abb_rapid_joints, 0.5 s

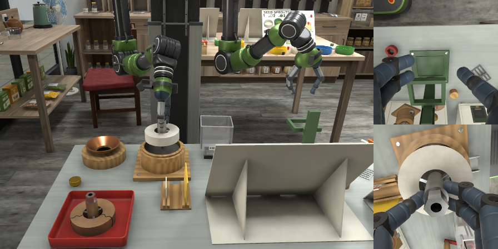R joints -30 0 117 -23 -84 -148, 459 -54 914, -2 -3 -100, -99 12 2, 18, tips 0 -19 144, 12 17 146, -12 14 146. L joints 33 -4 133 -30 -99 -143, 345 454 982, 0 0 -100, 13 99 0, 55, tips 0 37 145, 12 -35 146, -12 -36 146. Torso joints 656. Base. Camera 1419 -37 1356, -90 6 -43, 6 100 1
T_ROB_R: MoveAbsJ [-30.0,-0.5,116.5,-23.3,-84.0,-148.2], vmax, fine, tool0;
T_ROB_R: g_MoveTo 17.7;
T_ROB_R: Set_thumb [0.0,-19.1,143.9];
T_ROB_R: Set_index [11.5,17.4,145.8];
T_ROB_R: Set_middle [-11.5,14.1,145.6];
T_ROB_L: MoveAbsJ [32.5,-4.2,133.0,-30.0,-99.0,-142.6], vmax, fine, tool0;
T_ROB_L: g_MoveTo 55.1;
T_ROB_L: Set_thumb [0.0,36.8,145.3];
T_ROB_L: Set_index [11.5,-35.4,146.5];
T_ROB_L: Set_middle [-11.5,-35.5,146.5];
Set_torso [656.3];
Set_base [0.0,0.0,0.0];

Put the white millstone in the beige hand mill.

T_ROB_R: MoveAbsJ [-30.0,-1.6,115.3,-22.8,-80.9,-149.0], vmax, fine, tool0;
T_ROB_R: g_MoveTo 2.8;
T_ROB_R: Set_thumb [0.0,6.0,132.9];
T_ROB_R: Set_index [11.5,-9.5,131.8];
T_ROB_R: Set_middle [-11.5,-6.9,136.1];
T_ROB_L: MoveAbsJ [32.5,-4.3,133.1,-30.0,-99.0,-142.6], vmax, fine, tool0;
T_ROB_L: g_MoveTo 55.5;
T_ROB_L: Set_thumb [0.0,37.0,145.3];
T_ROB_L: Set_index [11.5,-35.8,146.3];
T_ROB_L: Set_middle [-11.5,-35.1,146.5];
